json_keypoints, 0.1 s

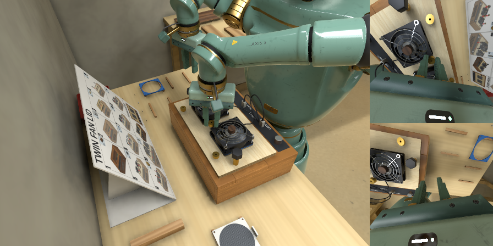R 370 -207 204, 0 0 -100, 5 -100 0, 28. L 483 -6 167, 0 0 -100, 59 -80 0, 17. Base. Camera 843 323 660, -44 -55 -71, -74 67 -6
{"right": {"points": [370.4, -207.1, 324.2, 369.0, -182.5, 204.3, 371.5, -230.9, 204.1]}, "left": {"points": [482.9, -5.8, 287.4, 493.9, -20.4, 167.4, 472.2, 9.0, 167.4]}, "base": [0.0, 0.0, 0.000]}

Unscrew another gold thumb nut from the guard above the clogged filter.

{"right": {"points": [371.0, -207.2, 323.9, 369.5, -182.5, 204.0, 372.0, -230.9, 203.8]}, "left": {"points": [483.4, -5.0, 285.9, 497.5, -24.1, 165.9, 469.4, 14.3, 165.9]}, "base": [-0.1, 0.0, 0.000]}
